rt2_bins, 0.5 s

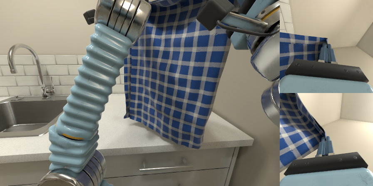R 177 329 1329, 12 70 71, -12 -70 71, 3. L -7 522 1356, 9 90 42, -4 -42 91, 3. Camera -21 95 1201, 9 95 -29, 100 -9 0

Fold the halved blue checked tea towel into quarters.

0 128 128 128 128 128 128 255 128 128 128 128 128 128 255
